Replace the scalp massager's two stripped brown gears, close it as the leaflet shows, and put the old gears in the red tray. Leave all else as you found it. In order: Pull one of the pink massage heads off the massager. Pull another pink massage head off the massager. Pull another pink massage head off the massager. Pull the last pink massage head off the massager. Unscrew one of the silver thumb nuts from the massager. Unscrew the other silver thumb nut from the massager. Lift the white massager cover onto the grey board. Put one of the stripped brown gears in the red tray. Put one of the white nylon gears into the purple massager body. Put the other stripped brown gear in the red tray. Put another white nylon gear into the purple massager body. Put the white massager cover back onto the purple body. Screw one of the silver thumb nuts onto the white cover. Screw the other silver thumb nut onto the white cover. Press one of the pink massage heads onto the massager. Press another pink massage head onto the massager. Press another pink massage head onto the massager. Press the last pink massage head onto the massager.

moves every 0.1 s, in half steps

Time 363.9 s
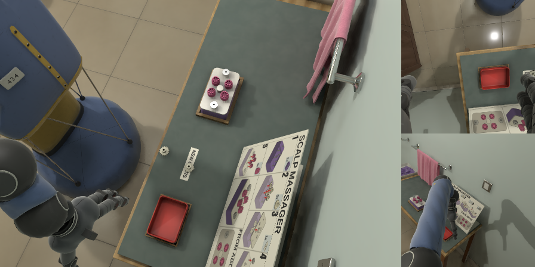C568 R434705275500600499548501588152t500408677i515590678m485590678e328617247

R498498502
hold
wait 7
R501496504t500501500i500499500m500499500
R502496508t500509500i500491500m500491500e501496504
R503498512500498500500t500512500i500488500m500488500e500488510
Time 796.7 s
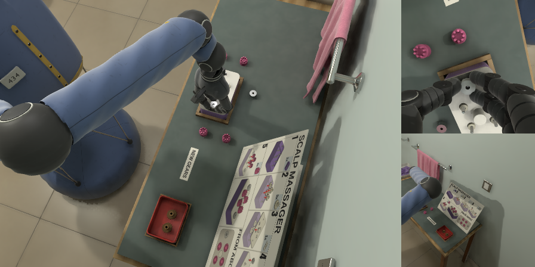C568 R500757380501600500432500573011t500479676i515511678m485513678e426635306

R500498502500596500500e515536484
R498498502498600500500
R498498502498600500500
R498500502500602500500e511538485
R498498502500602500500m500495498
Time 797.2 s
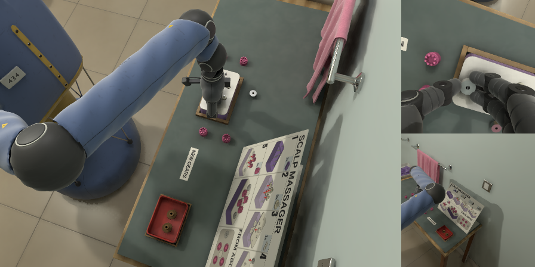C568 R500757380500600499517501599011t500479676i515511678m485513678e429644301

R498498502500602500500
R498498502500602500500e510534490
R498498502498602500500
R498498502498602500500
R498500502500596500500e509524494
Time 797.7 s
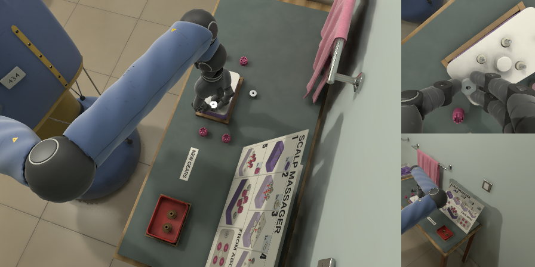C568 R500757380499600500589501545011t500479676i515511678m485514678e431653298

R498498502500580500500e498492502
R498498502500558500500e492468512
R498498502500530500500
R498498502500510500500
Ri500494497
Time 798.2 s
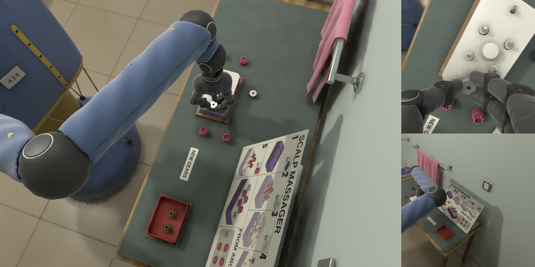C568 R499757380499600500599501511008t500481675i515510678m485513677e430650299

Rt500503499i500496498m500496499
Rt500502500i500497499m500498500
Rt500501500i500499500m500499500
Rt500499500i500501500m500501500
Rt500498500i500502500m500502500
Rt500497500i500504500m500504500
Rt500496500i500506500m500506500
Rt500494500i500514500m500510500
Rt500497500i500511500m500508500
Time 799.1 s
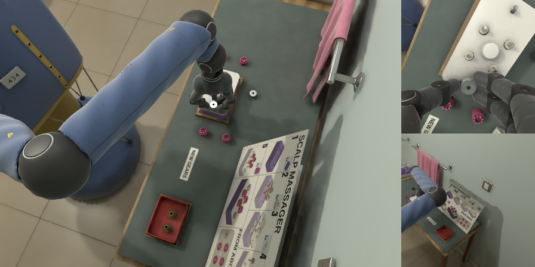C568 R499757380499600500599501511018t500476676i515516678m485518678e430650299

Ri500507500
hold
R498498502500496500500e499490506
R498498502500476500500e495474513
R500498502500452500500
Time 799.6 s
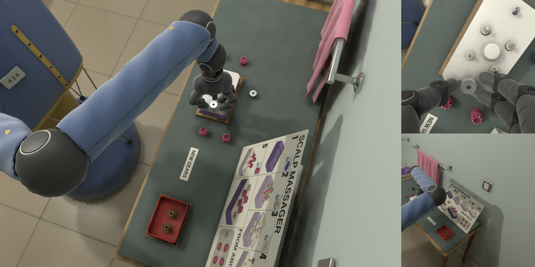C568 R499757380499600500598501518028t500474676i515525678m485524678e429647300

R498500502500426500500e495474515
R500500502500408500500
R498498502500400498500
R498498502500400500500e490468519
R498498502500398500500
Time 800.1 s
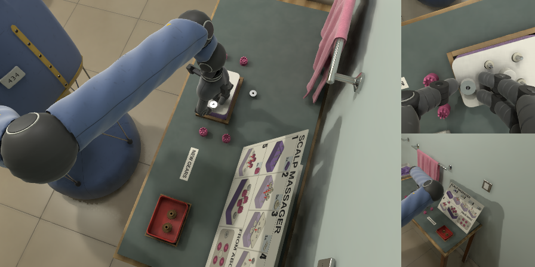C568 R500757380499600500555501584028t500474676i515524678m485524677e427638304

R498498502500398500500
R498500502500398500500e491466524
R500498502500398500500
R498498502500398498500
R500498502500396498500e488466529
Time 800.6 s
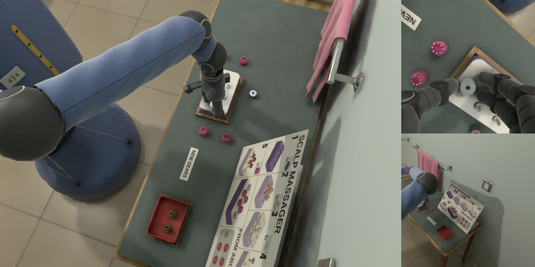C568 R500757380500600500464501593028t500474676i515524678m485524678e424629311

R498498500500394500500
R498498502500394500500e490464537
R498498502500394500500t500503500i500497500m500498500
R498498502500394500500t500506499i500496499m500496499
R498500502500394498500t500499500i500501500m500501500e488468537
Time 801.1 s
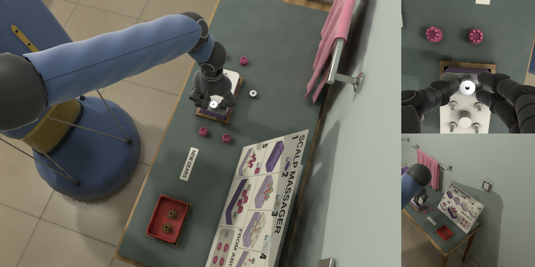C568 R499757380500600500403500523024t500476676i515522678m485523677e420618320

R500498502500392498500t500497501
R498498502500394500500e487470542
R498498502500394500500t500498501m500501501
R498500502500394500500e488472546
R498500502500394500500
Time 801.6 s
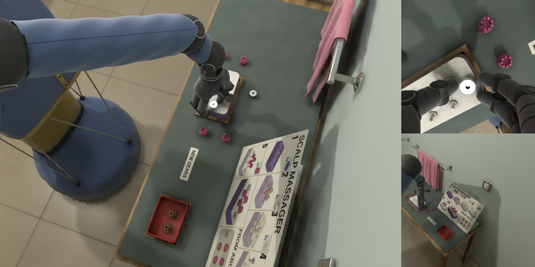C568 R499757380501600500427501432028t500474676i515525678m485524678e415609332

R498500502500392500500
R500500502500392500500e491480551
R500500500500394500500
R498500500500394500500
R498500502500400500500
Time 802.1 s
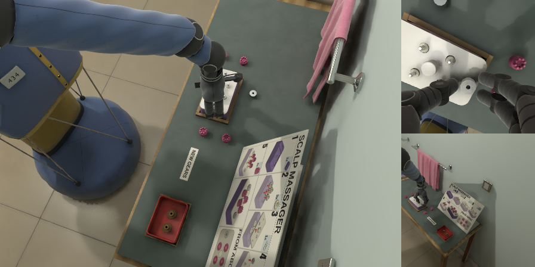C568 R499757380500600501506501400028t500474676i515525678m485524678e412602345

R498500502500408500500e499496533
R498500502500418500500e503502512
R500500500500430500500e508510488
R500500500500448500500e511514475
R498500500500472500500
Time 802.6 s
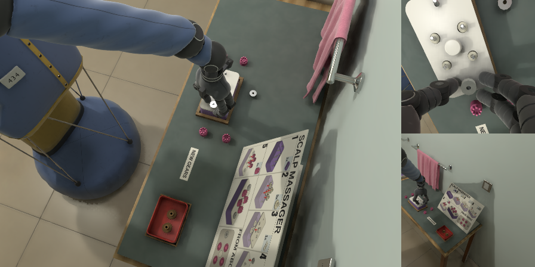C568 R499757380499600501574501432028t500474677i515525678m485524678e411602347

hold
Rt500500501
hold
R500498502t500505500i500496500m500495500e507508494
R500496502t500506500e509508486
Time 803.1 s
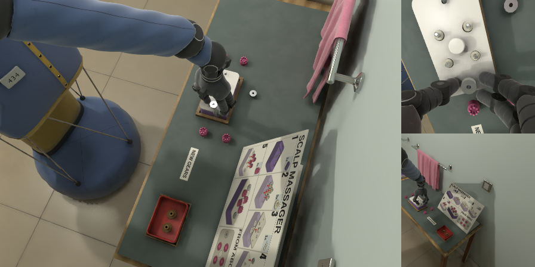C568 R499757380499600501579502438026t500475677i515524678m485523678e411602347

R500496500t500506500i500496501m500495500e508510482
Rt500502500i500496501m500494500
R500496502498508498500t500500499i500495500m500495500e507510486
R500496502498526498500i500494500m500494500e517522455
R500498502500550500500i500494500m500494500e523536429
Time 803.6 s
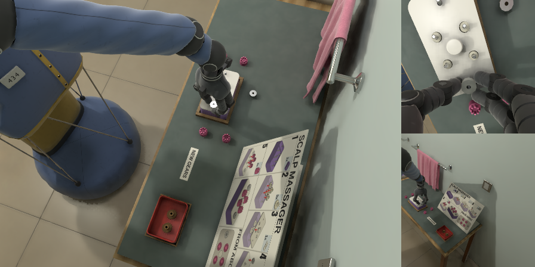C568 R499756380500600500573501432016t500478677i515517678m485516679e413604340

R500498500500578500500i500494500m500499500
R498498502500598500500i500494500m500500499
R497498505500606500500i500499499m500497498
R498498502500608500500t500505498i500497498m500493497
R497498503498606500500t500508497i500496497m500490497
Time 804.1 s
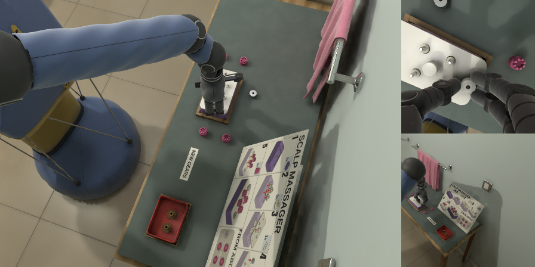C568 R499756380500600502506502400014t500478677i515513678m485515678e417613324

R498498502498606500500t500509497i500494497
R499498504500606500500e519540465
R498498502500608500500
R498498502500606500500i500495498
R498498502500606500500e518542471
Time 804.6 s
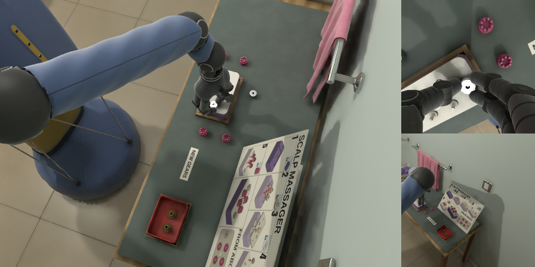C568 R499756380501600501415501447011t500479676i515512677m485513678e421623314

R498498502500608500500
R499498504498608502500
R501500504500604502500e518542480
R501500504500600500500e512528487
R498498502498594500500e508520492
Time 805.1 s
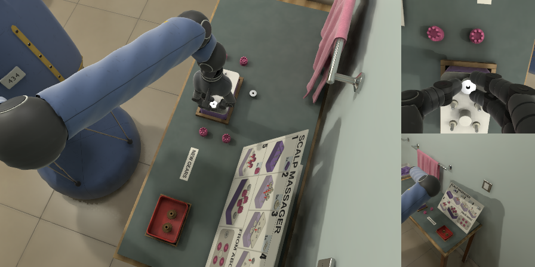C568 R500756380501600500408501540011t500479676i515512677m485513678e425633307

R500498502498590500500
R500500502500590500500e513532487
R500498502500596500500
R498498502500600500500
R498498502498602500500e513538485
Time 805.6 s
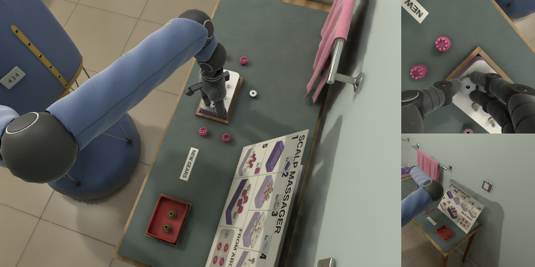C568 R500756380501600500471501596011t500479676i515512677m485513678e427641303

R498498502498602500500
R500500502500602500500e512534489
R500500502500602500500
R498498502500602500500
R498500502500600500500e510536490
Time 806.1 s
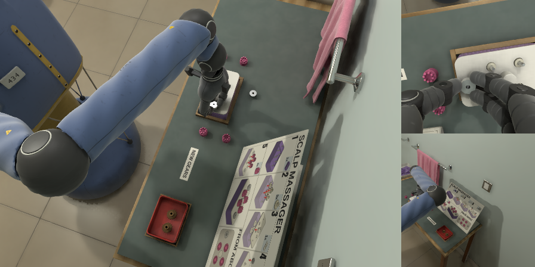C568 R500757380500600499560501580011t500479676i515512677m485513678e430649299

R498498502500602500500
R498498502500598500500e509524496
R498498502500580502500e501494506
R498498502500558500500e493468514
R498498502500530500500
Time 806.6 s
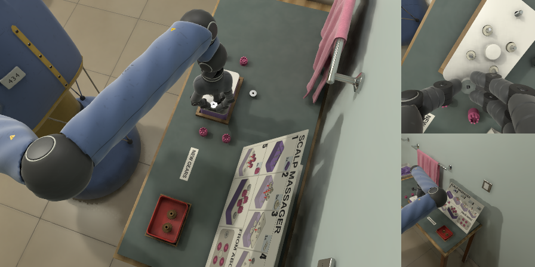C568 R500757380499600500599501515011t500479676i515512677m485513678e430650299

R498498502500510500500
hold
Ri500496499m500492497
Rt500505498i500497499m500494498
Rt500501500i500499500m500498500
Rt500499500i500501500m500501500
Rt500498500i500502500m500502500
Rt500497500i500504500m500504500
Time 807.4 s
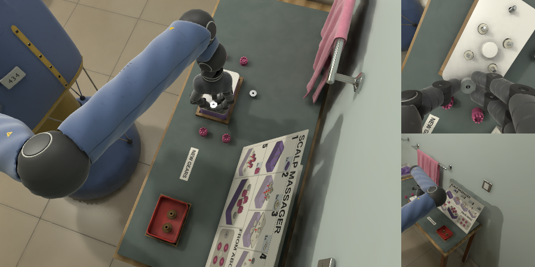C568 R499757380499600500599501511015t500477676i515514678m485515678e429649299

Rt500496500i500506500m500506500
Rt500495500i500512500m500511500
Rt500498500i500509500m500508499
Rt500501500
Rt500501500m500501500
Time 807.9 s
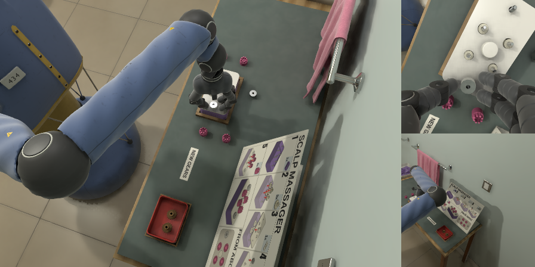C568 R499757380499600500599501511029t500473676i515524678m485524678e430649299

R500498502500494500500e499490506
R500498502500476500500e492462518
R498498502500452500500e489452523
R497496503500426500500
R498498502500408500500e492468518
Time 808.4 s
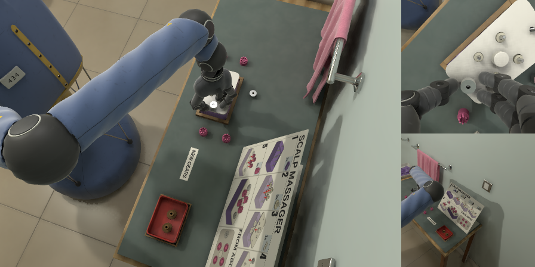C568 R499756380499600500586501551028t500474676i515525678m485524678e427641303

R500498502500400500500
R500498502500400500500e491466523
R498496502500404500500
R498496502500410498500e496486509
R498498502500412500500
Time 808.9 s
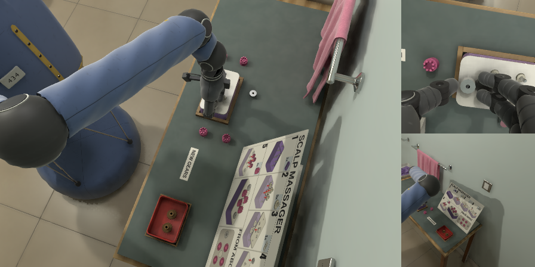C568 R500756380500600499516501599028t500474676i515525678m485524678e425632308

R500500500500406500500
R500498502500400500500e490468527
R498496502500396500500
R498496502500394500500e487464534
R498498502500394500500
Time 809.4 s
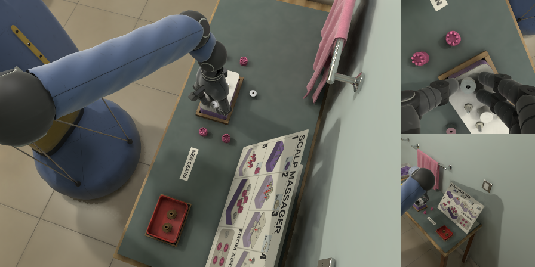C568 R500757380500600499437501578028t500474676i515525678m485524678e422624315

R498498502500394500500e487464534
R498498502500394500500
R500496502500394498500e486466538
R500496500502394500500
R498496500502392500500e486468540
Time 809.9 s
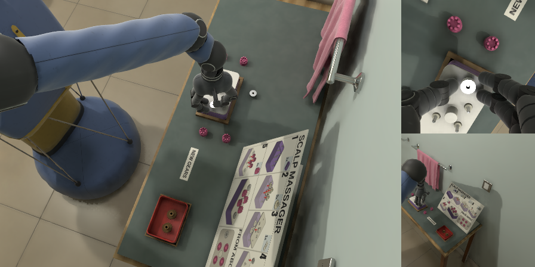C568 R500756380500600500402501482028t500474676i515525678m485524678e418614325

R498498502500392500500
R499498504500394498500
R499498504500394500500e488476546
R500496500500394500500
R498496500500394500500e488478550
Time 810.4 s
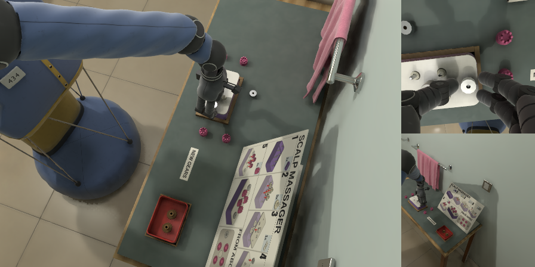C568 R499756380500600500461500408028t500474676i515525678m485524678e414606338

R498498500502394500500
R500498502502394500500e491482553
R500498502500398500500
R498496502500406500500e498494527
R498496502500412500500e505506493
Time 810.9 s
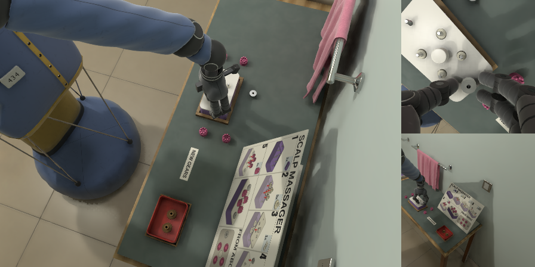C568 R499756380499600500550501413028t500474676i515525678m485524678e411601351

R500498500502424500500e509512476
R500498500500440500500e510514471
R498498500500464500500
R497498503500486500500
hold
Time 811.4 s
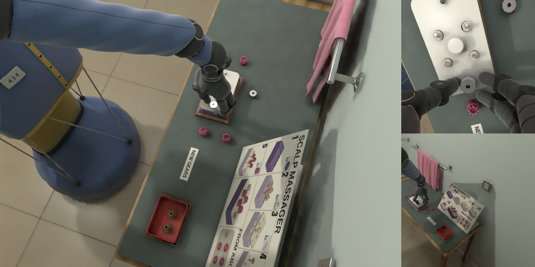C568 R499756380499600501578501438028t500474676i515525678m485524678e411602346

hold
Rt500502500i500499500m500497500
Rt500504500i500496500m500495500e508510488
Rt500504500m500495500e510512479
Rt500504500i500496500m500495500
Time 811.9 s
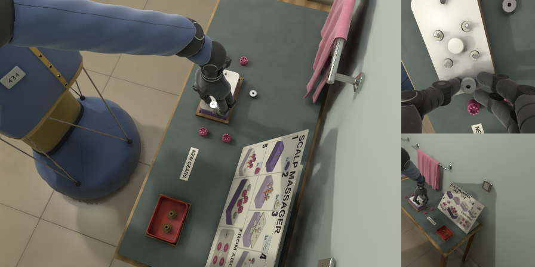C568 R499756380499600501578501438021t500478676i515521678m485520678e412603344

R500498502t500504500i500496500m500495500
Rt500499500i500496500m500495500
Rt500499500i500496501m500495500
Ri500496501m500495500
Ri500495500m500499500
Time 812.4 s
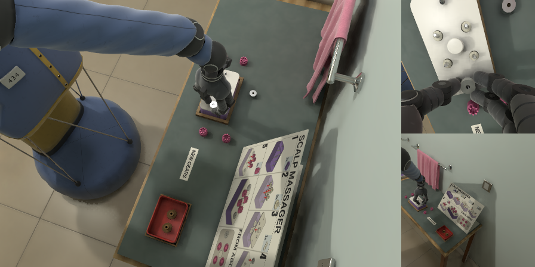C568 R499756380499600501578501438015t500477677i515516679m485514679e412603344

Ri500494500
Ri500494500
R498498502500512500500i500499500m500498500e509514476
R498498502500528500500t500504499i500498499m500495499e516526449
R498500500500548500500t500507498i500495497m500493497e526544421
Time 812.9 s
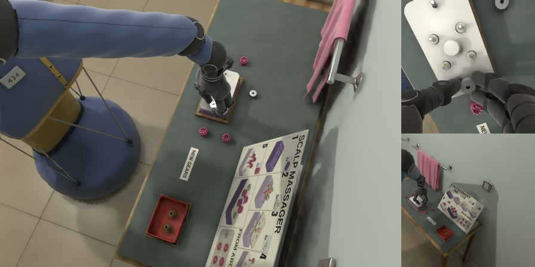C568 R499756380499600501569501428013t500478677i515512679m485514679e413605339

R498500500500564500500t500509497i500493497m500491497e531554415
R498498500500574500500i500494497m500492497
R498498502498576500500t500509497i500494498m500492497
R497498503498574500500
R498498502498574500500
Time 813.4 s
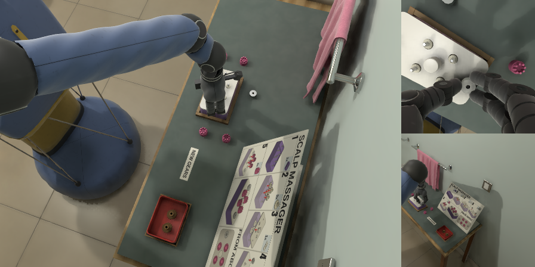C568 R499756380500600501516501401011t500479676i515511678m485513678e418614323

R498498502500574500500
R498498502500574500500
R498498502500574500500
R498498502500574500500
R498498502500574500500
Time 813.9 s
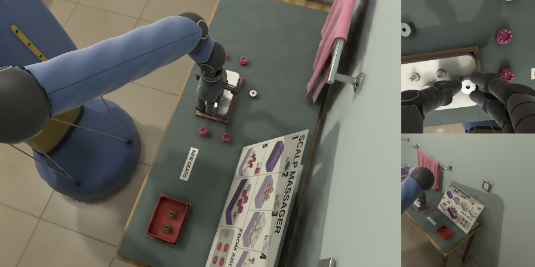C568 R499756380501600501444502417011t500479676i515511678m485513678e421622315

R498498502498574500500
R499498504498574500500e513528487
R499498504500574500500
R499498504500574500500
R498498502500574500500
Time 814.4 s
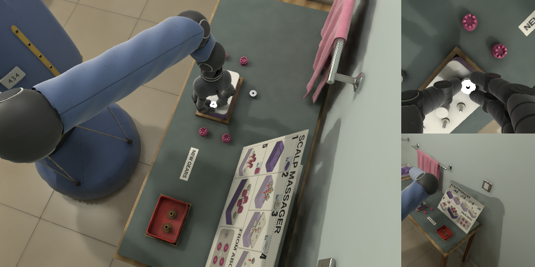C568 R499757380501600500406501465011t500479676i515511678m485513678e423629310

R498498502500574500500e513528485
R498498502500574500500
R498496502500574500500e508514498
R500498502500576502500
R501496504500576500500e509522494
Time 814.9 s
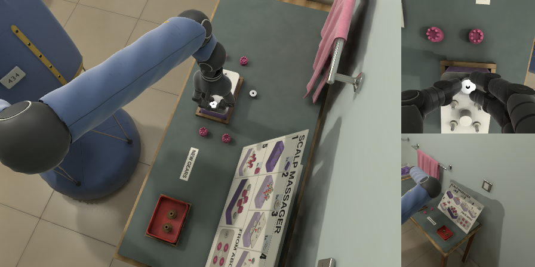C568 R500757380501600500408501539011t500479676i515511678m485513678e425635306

R500498502500574500500
R498498502500574500500
R498498502500574500500
R498496502498574500500e506512501
R498498502498574500500e500490510
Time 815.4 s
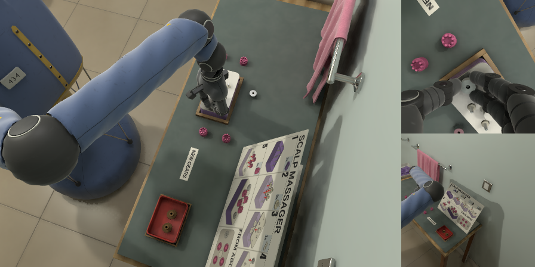C568 R500757380501600500448501585011t500479676i515511678m485513678e427640303

R498498502500574500500
R498496502500574500500e504504499
R500498502500574500500e500494508
R500496502500574500500e501498504
R498498502500576500500
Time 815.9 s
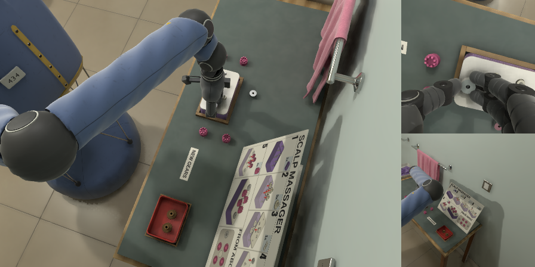C568 R500756380500600499520501598011t500479676i515511678m485513678e427639304

R498498502500576500500e505514495
R498498502500574500500e501498504
R498496502500574500500e496486509
R498496502500574500500
R498496502500574500500e507516492
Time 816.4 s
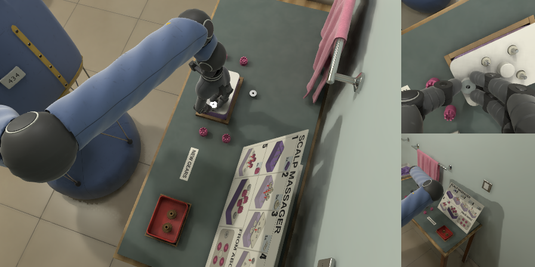C568 R500756380499600499577501563011t500479676i515511678m485513679e427639304

R500498500500576500500t500506498i500497499m500494498e502500502
R500498502500574500500e499494506
R500496502500562500500t500507497i500496498m500493497
R500498500500548500500t500508497m500492497
R500498500500528500500t500510496i500496498m500490496
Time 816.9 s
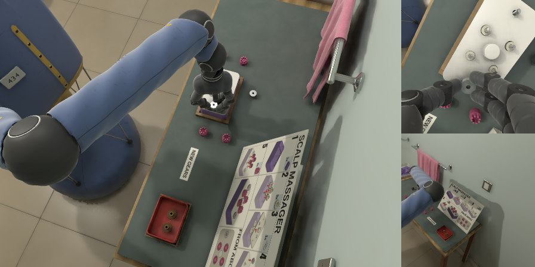C568 R499757380499600500599501513011t500479676i515510678m485515679e427641303

Rt500509497
R498498502500500500500i500497499
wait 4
Rt500508497i500498499
Rt500504499i500499500m500495499
Rt500499500i500501500m500501500
Rt500498500i500502500m500502500
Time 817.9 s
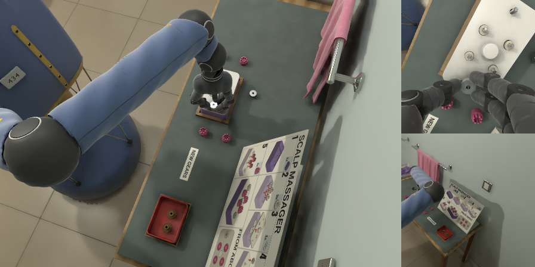C568 R499756380499600500599501513014t500478677i515511678m485516679e427641302

Rt500497500i500503500m500503500
Rt500496500i500505500m500503500
Rt500492500i500516500m500511499
Rt500496500i500517500
Rt500499500m500506499
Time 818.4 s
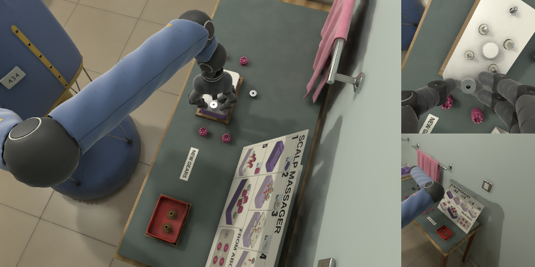C568 R499757380499600500599501512033t500471677i515526678m485526678e427641302

Rt500502500i500503500
hold
R498496502i500498500
R498492502m500499500
R498486502
R498482502
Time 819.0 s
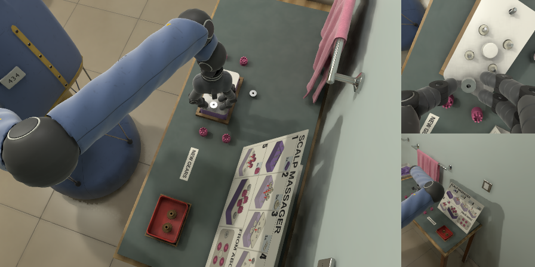C568 R499755380499600500599501512031t500473677i515527678m485526678e427641302

R500484502
hold
hold
hold
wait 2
R501496504
